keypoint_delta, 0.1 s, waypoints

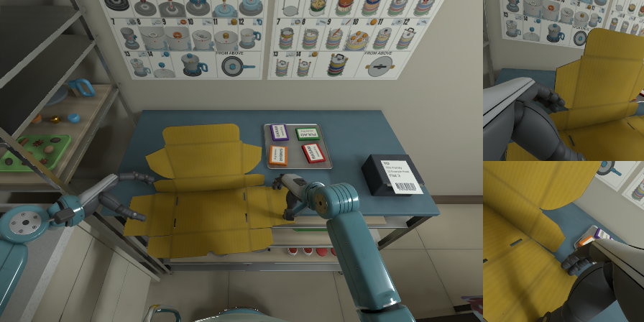R 118 603 325, -21 98 0, -18 -4 98, 80, tips 15 0 125, 21 95 125, 4 94 126. L -243 508 282, 78 62 7, 7 3 -100, 90, tips 15 5 124, 21 -99 125, 4 -99 125. Base. Head 0 52. Camera 622, 0 79 62, 100 0 0

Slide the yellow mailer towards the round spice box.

R499514499500499512505502485t499508500i500499500m498500501 L526493503456539486488521494t500500500i500500500m500500500 B500500500 E501500
